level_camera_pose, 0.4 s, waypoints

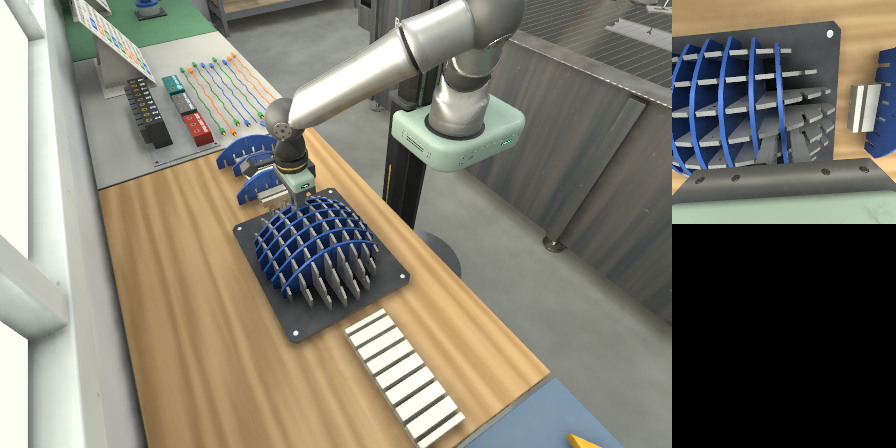R -100 582 585, 0 100 -1, -50 0 86, 16. Base. Camera 674, -2 74 68, 100 2 0
R475645396500600499450500586016 B500500500

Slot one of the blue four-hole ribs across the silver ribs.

R475637398500600500449500586016 B499500500
